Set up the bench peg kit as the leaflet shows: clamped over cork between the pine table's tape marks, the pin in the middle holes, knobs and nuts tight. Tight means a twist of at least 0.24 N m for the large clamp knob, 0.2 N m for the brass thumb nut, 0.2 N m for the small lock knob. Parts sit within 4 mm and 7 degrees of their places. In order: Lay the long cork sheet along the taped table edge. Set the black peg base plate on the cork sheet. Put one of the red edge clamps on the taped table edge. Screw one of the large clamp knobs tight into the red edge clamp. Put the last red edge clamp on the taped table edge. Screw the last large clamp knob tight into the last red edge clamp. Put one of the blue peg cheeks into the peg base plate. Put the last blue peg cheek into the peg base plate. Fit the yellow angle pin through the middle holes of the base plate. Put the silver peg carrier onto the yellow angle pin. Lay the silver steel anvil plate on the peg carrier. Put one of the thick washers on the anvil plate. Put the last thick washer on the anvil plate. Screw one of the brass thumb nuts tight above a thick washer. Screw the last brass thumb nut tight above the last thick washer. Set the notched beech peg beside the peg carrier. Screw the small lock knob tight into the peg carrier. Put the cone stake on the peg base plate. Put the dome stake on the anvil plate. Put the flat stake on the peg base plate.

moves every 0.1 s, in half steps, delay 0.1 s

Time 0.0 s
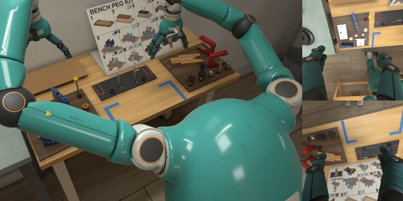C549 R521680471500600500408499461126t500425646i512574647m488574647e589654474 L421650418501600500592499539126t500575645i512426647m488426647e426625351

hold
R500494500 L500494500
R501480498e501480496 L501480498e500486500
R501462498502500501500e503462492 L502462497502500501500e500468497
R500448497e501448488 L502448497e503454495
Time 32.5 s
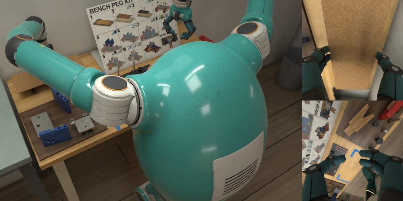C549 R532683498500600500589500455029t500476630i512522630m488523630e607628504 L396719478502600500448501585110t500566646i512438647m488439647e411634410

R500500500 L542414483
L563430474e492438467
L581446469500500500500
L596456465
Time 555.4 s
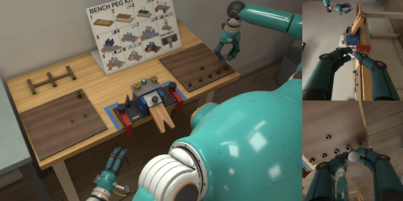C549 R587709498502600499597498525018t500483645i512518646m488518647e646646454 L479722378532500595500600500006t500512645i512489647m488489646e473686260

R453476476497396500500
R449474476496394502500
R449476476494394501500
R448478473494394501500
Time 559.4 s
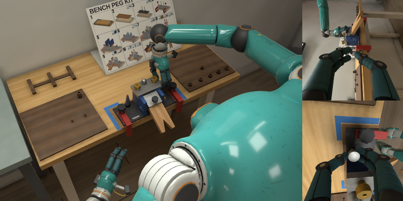C549 R514716462505599490559489420018t500483645i512518646m488518647e585654457 L479722378532500595500600500006t500512645i512489647m488489646e473686260

R502510501
R500510500
R500508500
R500504500
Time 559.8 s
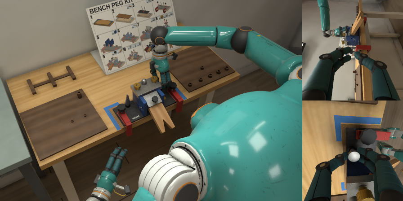C549 R514719462504599491559490420018t500483645i512518646m488518647e585655457 L479722378532500595500600500006t500512645i512489647m488489646e473686260

hold
R500500500
hold
Rt500510497i500492498m500491497
R500500500t500503499i500497499m500497499
Rt500499500i500501500m500501500
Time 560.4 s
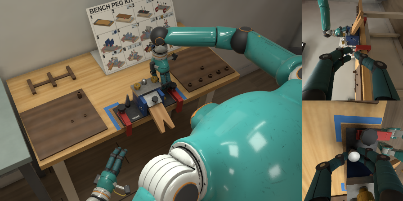C549 R514719462504599491559490420018t500483645i512518646m488518647e585656457 L479722378532500595500600500006t500512645i512489647m488489646e473686260

Rt500498500i500502500m500502500
Rt500497500i500503500m500503500
Rt500496500i500504500m500504500
Rt500493500i500507500m500507500
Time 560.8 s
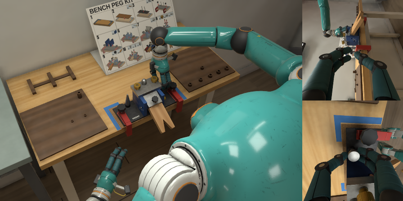C549 R514719462504599491559490420023t500480646i512520647m488520647e585656457 L479722378532500595500600500006t500512645i512489647m488489646e473686260

Ri500504500m500505500
hold
hold
hold
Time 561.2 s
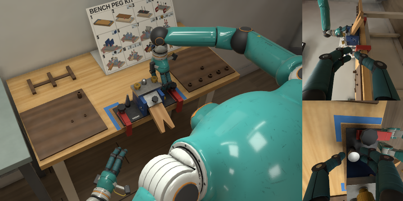C549 R514719462504599491559490420035t500474646i512526647m488526647e585656457 L479722378532500595500600500006t500512645i512489647m488489646e473686260

hold
R500476500
R503454502t500497500i500504500m500503500
R522444511t500488500i500512500m500512500
R544448517502502501500t500486500i500515500m500515500
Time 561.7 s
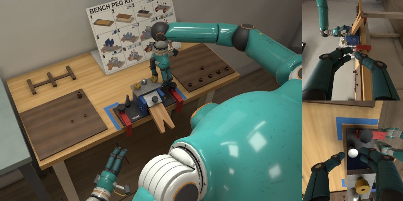C549 R514714462504599491559490420037t500472646i512526647m488526647e586653458 L479722378532500595500600500006t500512645i512489647m488489646e473686260

R560446526504504501500
R571446531506506502500e572464519
R581442535506506502500e583460515
R585438536506506502500e586462510
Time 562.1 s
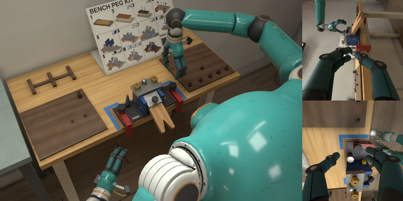C549 R528701468502600495556494417064t500459646i512540647m488541647e599647462 L479722378532500595500600500006t500512645i512489647m488489646e473686260

R583442535504506501500e581464503
R577448533504506501500
R562454527503504502500
R545468520502502501500
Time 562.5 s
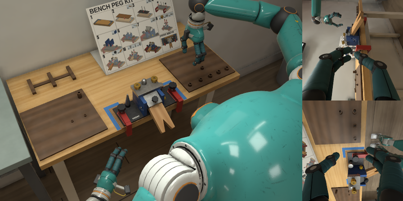C549 R546688476500600499552499415065t500459646i512541647m488541647e617639463 L479722378532500595500600500006t500512645i512489647m488489646e473686260

R524484512
hold
R500500500
hold
Lt500504500i500496500m500495500
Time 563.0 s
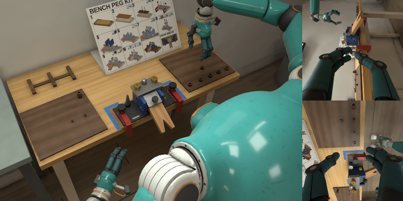C549 R550685478500600499552499415065t500459646i512541647m488541647e623636462 L479722378532500595500600500006t500512645i512489647m488489646e473686260

Lt500513500i500487500m500487500
Lt500520500i500480500m500479500
Lt500525500i500474500m500474500
Lt500519500
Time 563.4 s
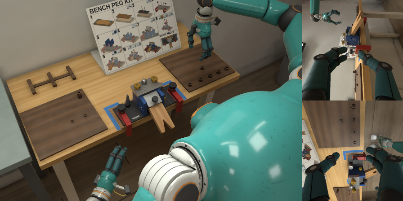C549 R550685478500600499552499415065t500459646i512541647m488541647e623636462 L479722378532500595500600500027t500523646i512479647m488479647e473686260

hold
hold
hold
hold
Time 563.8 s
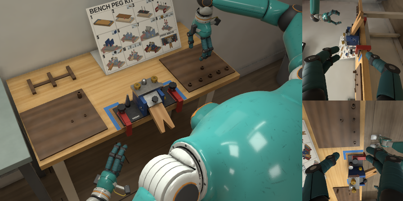C549 R550685478500600499552499415065t500459646i512541647m488541647e623636462 L479722378532500595500600500065t500542646i512460647m488460646e473686260

hold
hold
hold
hold
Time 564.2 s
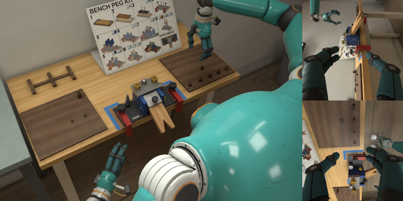C549 R550685478500600499552499415065t500459646i512541647m488541647e623636462 L479722378532500595500600500065t500542646i512459646m488459646e473686260

hold
hold
hold
hold
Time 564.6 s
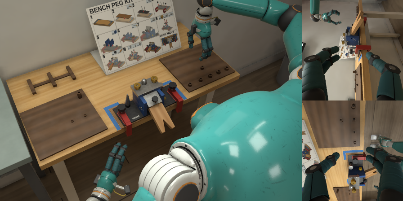C549 R550685478500600499552499415065t500459646i512541647m488541647e623636462 L479722378532500595500600500065t500542646i512459646m488459646e473686260

done
